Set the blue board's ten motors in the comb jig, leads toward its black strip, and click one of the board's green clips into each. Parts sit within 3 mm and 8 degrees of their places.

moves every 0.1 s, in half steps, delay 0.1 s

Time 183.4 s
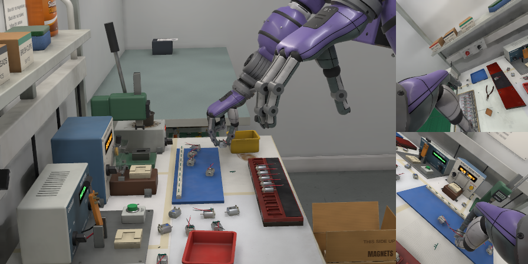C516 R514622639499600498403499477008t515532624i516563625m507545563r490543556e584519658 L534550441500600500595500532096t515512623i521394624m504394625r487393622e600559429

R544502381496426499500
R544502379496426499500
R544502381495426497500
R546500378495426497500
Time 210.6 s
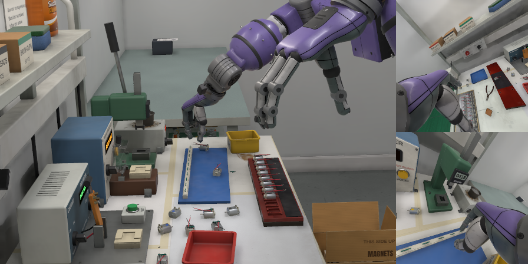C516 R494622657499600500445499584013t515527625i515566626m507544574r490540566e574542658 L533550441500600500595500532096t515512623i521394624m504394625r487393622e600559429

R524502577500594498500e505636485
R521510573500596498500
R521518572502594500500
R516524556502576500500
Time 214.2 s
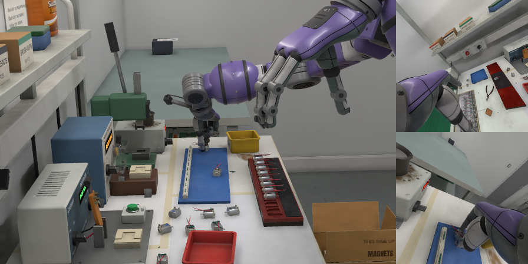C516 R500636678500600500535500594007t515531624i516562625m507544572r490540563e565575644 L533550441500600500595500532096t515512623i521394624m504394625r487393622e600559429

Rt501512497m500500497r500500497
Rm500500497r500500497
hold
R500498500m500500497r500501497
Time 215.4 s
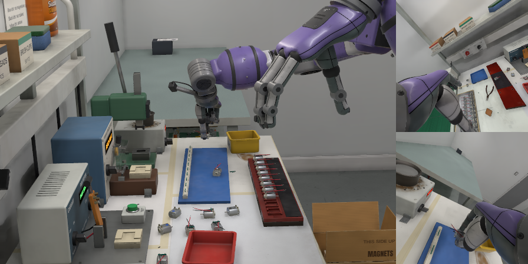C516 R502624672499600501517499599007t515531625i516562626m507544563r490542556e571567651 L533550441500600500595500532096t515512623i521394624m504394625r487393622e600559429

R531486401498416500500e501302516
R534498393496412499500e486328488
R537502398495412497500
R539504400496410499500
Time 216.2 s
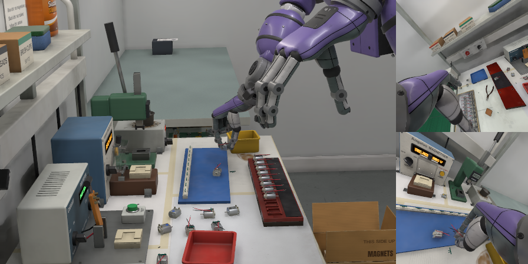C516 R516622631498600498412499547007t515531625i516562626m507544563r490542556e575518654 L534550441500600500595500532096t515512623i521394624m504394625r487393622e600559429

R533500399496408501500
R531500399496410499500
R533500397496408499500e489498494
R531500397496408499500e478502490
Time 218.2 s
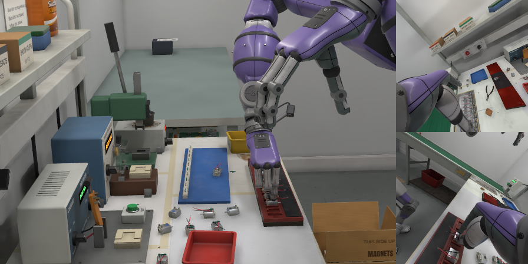C516 R538630565508600500500500400000t515537624i516557626m506543573r490540565e544522631 L533550441500600500595500532096t515512623i521394624m504394625r487393622e600559429

Rt500505500i501494499
Rt500501500i500497499
R500494500t500498500i500501500
R500488500t500493500i499508500
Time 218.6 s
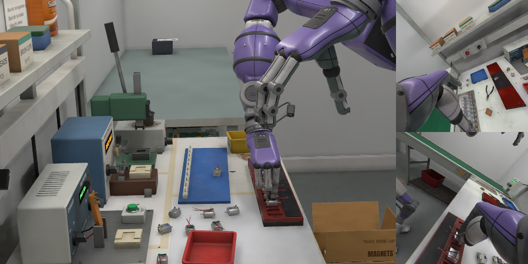C516 R538629565508600500500500400000t515539625i516553626m506543574r490540566e545522631 L533550441500600500595500532096t515512623i521394624m504394625r487393622e600559429

R500478500t500489500i499512500
R498474500t500490500i499511500
R492474514500490500500
R485478533500478500500
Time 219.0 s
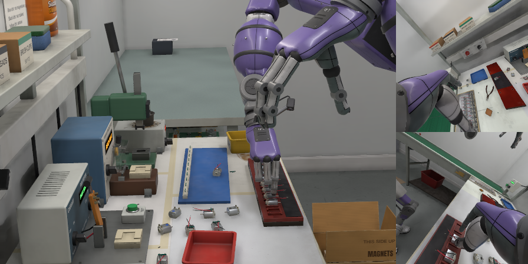C516 R538624566508600500502500400011t515528625i515565626m506543575r490540566e546517631 L534550441500600500595500532096t515512623i521394624m504394625r487393622e600559429

R469484566500456502500
R452490600501434504500
R441494618499422504500
R441498624498418502500
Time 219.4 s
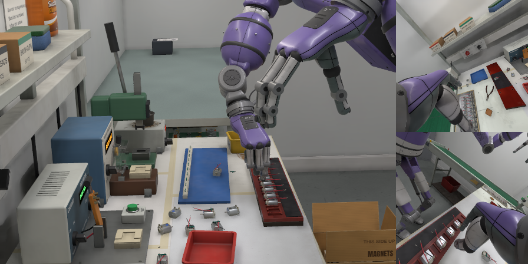C516 R530622581505600502536500407012t515528625i515565626m506543575r490540566e549517634 L534550441500600500595500532096t515512623i521394624m504394625r487393622e600559429

R441500624498416502500
R441502624499416504500
R439506624499416504500
R440514622498418502500
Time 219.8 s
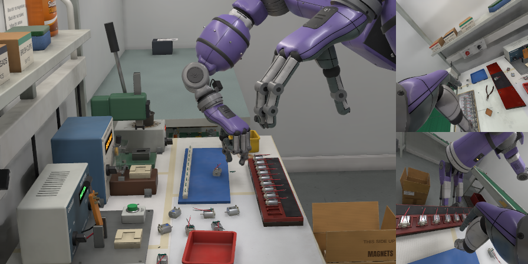C516 R518622606501600501581500442012t515528625i515565626m506543575r490540566e546524633 L534550441500600500595500532096t515512623i521394624m504394625r487393622e600559429

R452522596500434500500
R467526567500454500500
R482528534500474502500
R492528514
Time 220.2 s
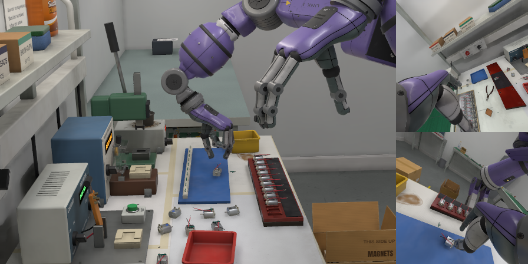C516 R509626624501600500598499479012t515528625i515565626m506543575r490540566e540532627 L533550441500600500595500532096t515512623i521394624m504394625r487393622e600559429

R498522502
R500512500
R500506500
hold
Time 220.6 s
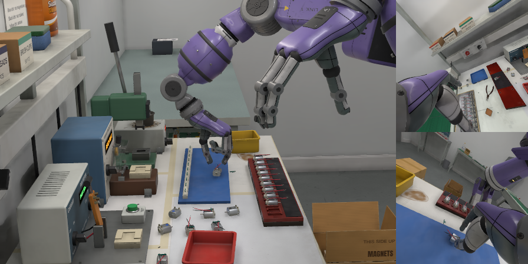C516 R509630625500600500598500481012t515528625i515565626m506543575r490540566e538535625 L533550441500600500595500532096t515512623i521394624m504394625r487393622e600559429

hold
hold
R500506500500504500500
R500512500500508500500
R500512500
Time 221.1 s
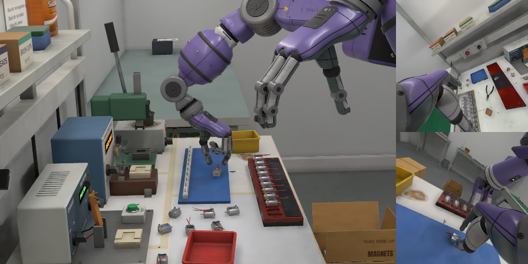C516 R509630625500600500598500480012t515528625i515565626m506543575r490540566e538536625 L534550441500600500595500532096t515512623i521394624m504394625r487393622e600559429

hold
hold
hold
R500512500
R500524500
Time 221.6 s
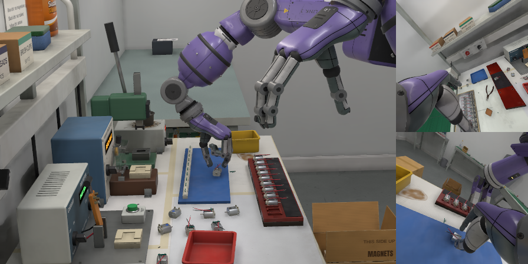C516 R509632625500600500598500478012t515528625i515565626m506543575r490540566e538538625 L534550441500600500595500532096t515512623i521394624m504394625r487393622e600559429

R500526500
R500518500
R500508498
hold
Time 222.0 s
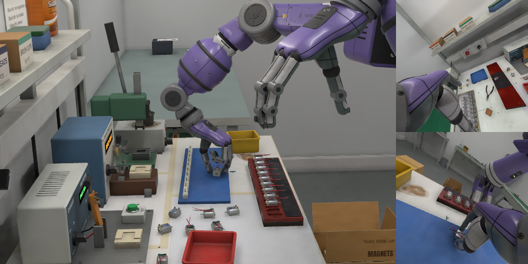C516 R509636625500600500598500478012t515528625i515565626m506543575r490540566e537541623 L533550441500600500595500532096t515512623i521394624m504394625r487393622e600559429

hold
hold
Rt500504500i500496500
Rt500506500i500494500
Rt500506500i500494500
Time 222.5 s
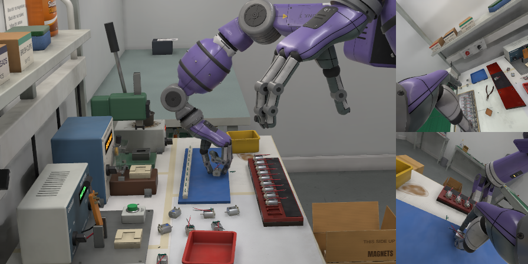C516 R509636625500600500598500478009t515530625i515563626m506543574r490540566e537541623 L534550441500600500595500532096t515512623i521394624m504394625r487393622e600559429

Rt500503499i500496499
Rt501507497i501492497m500500498r500500498
Rt501512496i502488496m500500497r500500497
Rt501513496m500500497r500500497
Rm500500497r500500497
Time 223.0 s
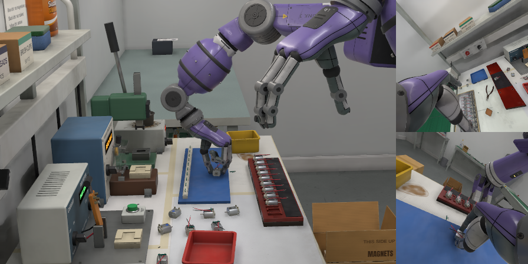C516 R509636625500600500598500478007t515530624i515561626m506543572r490540564e537541623 L533550441500600500595500532096t515512623i521394624m504394625r487393622e600559429

Rt501512497m500500497r500500497
Rm500500497r500500497
hold
Rm500500497r500501497
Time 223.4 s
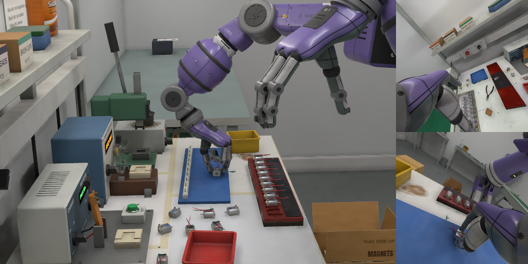C516 R509636625500600500598500478007t515531624i515562626m506544569r490540560e537541623 L533550441500600500595500532096t515512623i521394624m504394625r487393622e600559429

R500496500
R500492500m500500497r500501498
R500482500
R502472498500502500500i502489496m500500497r500501498
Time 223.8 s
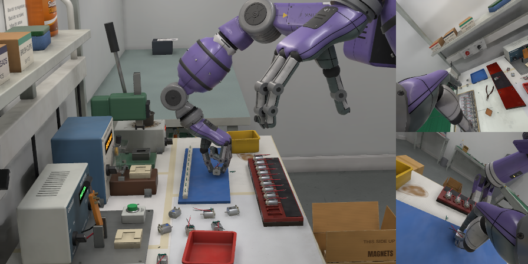C516 R509635625500600500598500478007t515531624i515562626m506544565r490541557e538539624 L533550441500600500595500532096t515512623i521394624m504394625r487393622e600559429

R505454483500510500500
R516444463502520500500
R528448430502540498500m500501499r500501500
R542462401502556498500
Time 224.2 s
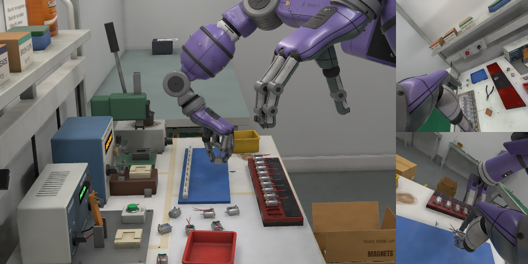C516 R512624617500600501593500463008t515531624i516562625m506544563r490542556e541529628 L534550441500600500595500532096t515512623i521394624m504394625r487393622e600559429

R547480386502564498500
R550492380502568498500
R550498382501566496500e517478513
R550500380501568496500e514480510
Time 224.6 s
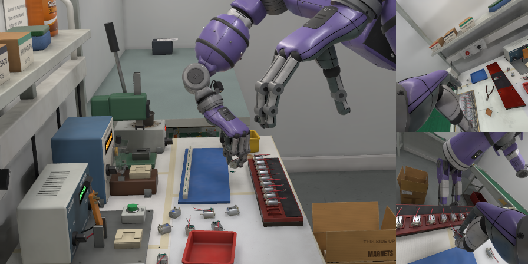C516 R522622593502600503567501426008t515531624i516562625m506545563r490543556e545521632 L533550441500600500595500532096t515512623i521394624m504394625r487393622e600559429

R549500384499568496500e509480503
R549502384500568498500
R548506382500568498500
R547514386498564498500
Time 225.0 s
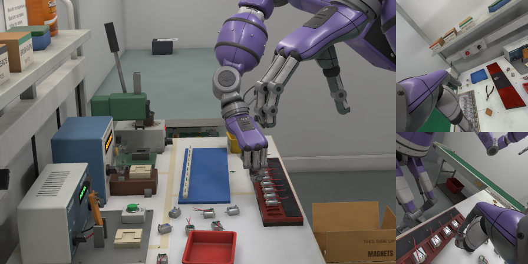C516 R531622572505600503531501405008t515531624i516562625m506545563r490543556e546518631 L534550441500600500595500532096t515512623i521394624m504394625r487393622e600559429

R537522412498550498500
R523524445498532498500
R510528474498516500500
R505528491498506500500
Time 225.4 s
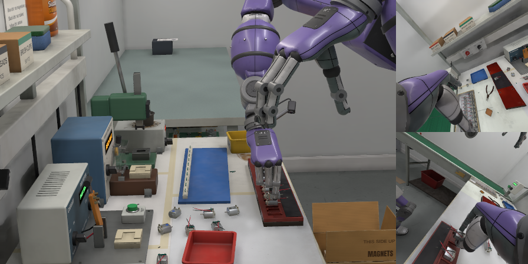C516 R538627556507600500500500400008t515531624i516561625m506545563r490543556e540520623 L533550441500600500595500532096t515512623i521394624m504394625r487393622e600559429

R500522498
R500512500
R500506500
hold
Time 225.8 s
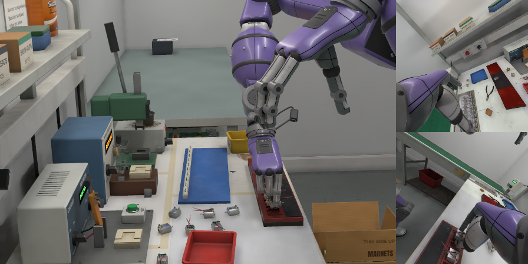C516 R538630556507600500499500400008t515531624i516561625m506545563r490543556e540523623 L533550441500600500595500532096t515512623i521394624m504394625r487393622e600559429

hold
hold
R498504498502502500500
R498510498
R500510498
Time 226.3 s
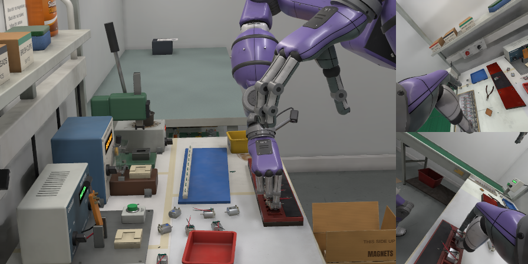C516 R538630556507600500498500400008t515531624i516561625m506545563r490543556e539523623 L534550441500600500595500532096t515512623i521394624m504394625r487393622e600559429

R500510500502500500500
R498506500t502512497
R496504501
R496502501
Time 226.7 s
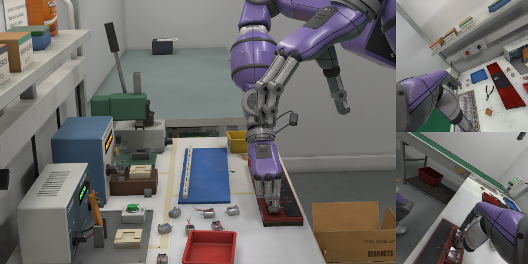C516 R538632555508600501498501400008t515531624i516561625m506545563r490543556e538524622 L534550441500600500595500532096t515512623i521394624m504394625r487393622e600559429

R498504500
hold
hold
hold
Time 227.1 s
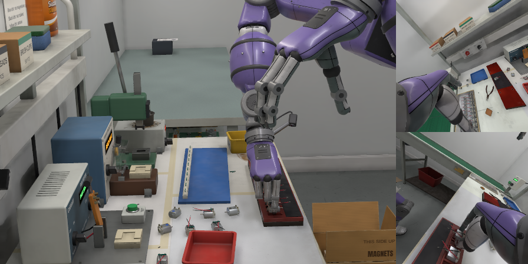C516 R537633555508600501498501400008t516531624i516561625m506545563r490543556e538525622 L534550441500600500595500532096t515512623i521394624m504394625r487393622e600559429

Rt501506499i501495499
Rt500499500i500499500
Ri500501500
Rt500499500i500502500
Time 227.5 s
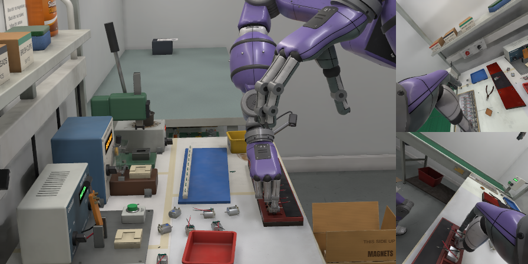C516 R537633555508600501498501400010t515528625i516562625m506545563r490543556e538525622 L534550441500600500595500532096t515512623i521394624m504394625r487393622e600559429

Rt500499500i500503500
hold
hold
hold
hold
